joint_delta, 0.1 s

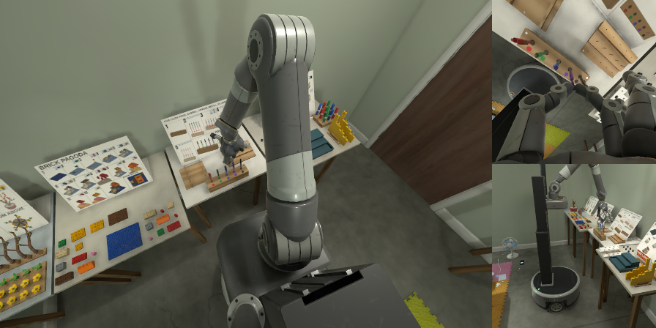R joints 13 37 17 122 -44 23 79, 537 14 990, 11 -3 -99, 67 -74 10, 1, tips 0 -13 176, 30 95 176, 0 11 178, -30 94 176. Torso joints 936. Base. Head -20 58. Camera 5 133 1791, 50 -18 -85, -34 -94 0

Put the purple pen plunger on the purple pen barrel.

R502497503500501503497499t500505498i500500500m500491496r500500500 T495
